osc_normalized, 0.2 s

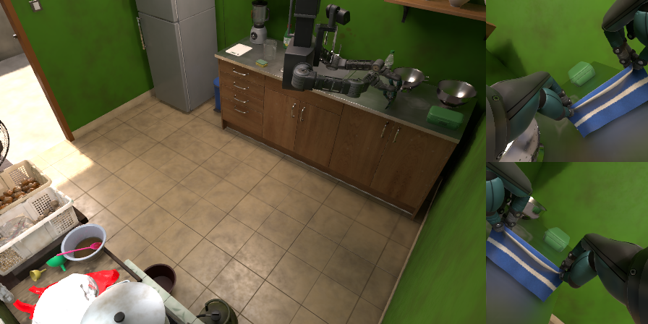R 653 85 330, 42 -10 -90, 89 -15 43, 0, tips 17 34 123, 23 46 124, 6 43 123, -10 43 55. L 696 236 330, 42 -10 -90, -84 32 -43, 0, tips 15 -38 125, 22 -50 126, 6 -49 126, -12 -47 122. Base. Camera 203 -2080 1575, -20 70 -69, 96 28 0

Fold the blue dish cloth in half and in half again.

[-0.039, 0.007, -0.048, -0.015, -0.047, 0.000, 1.00, 0.000, 0.000, 0.000, 0.000, 0.000, 0.000, 0.000, 0.000, 0.000, 0.000, 0.000, 0.000, -0.033, 0.008, -0.042, -0.015, -0.047, 0.000, 1.00, 0.000, 0.000, 0.000, 0.000, 0.000, 0.000, 0.000, 0.000, 0.000, 0.000, 0.000, 0.000, 0.000, 0.000, 0.000]
